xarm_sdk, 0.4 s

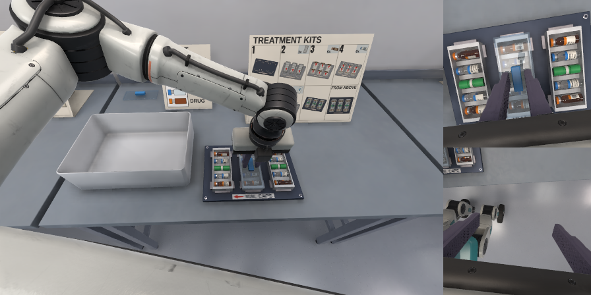R 290 -329 322, 0 0 -100, 0 -100 0, 128. L 437 -25 50, 21 5 -98, 20 -98 0, 26. Base. Head 10 52. Camera 144 13 487, 60 11 -79, 17 -98 0
right.set_servo_cartesian([289.9, -329.1, 322.2, -180.0, 0.0, 0.0])
right.set_gripper_position(850)
left.set_servo_cartesian([436.7, -24.8, 49.9, -179.8, -12.1, 11.7])
left.set_gripper_position(171)
base.move(0.0, 0.0, 0.0)
head.move(10.0, 52.1)

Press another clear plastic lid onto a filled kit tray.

left.set_servo_cartesian([439.0, -17.5, 68.7, -179.8, -11.9, 12.7])
base.move(0.1, -0.1, 0.0)
